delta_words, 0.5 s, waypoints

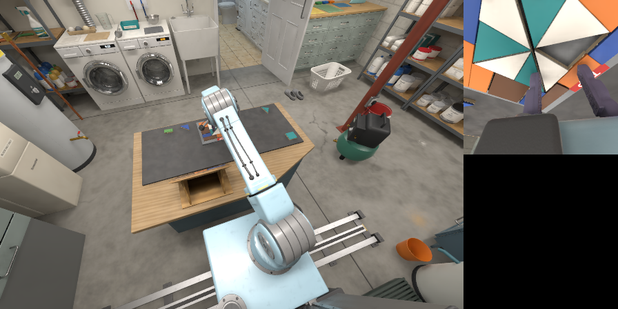R -101 704 715, 0 100 0, 90 0 -44, 45. Base. Camera 744, 0 80 60, 100 0 0

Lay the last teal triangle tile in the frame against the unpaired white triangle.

R right 1 up 17 away 6 ccw 2 B500500500
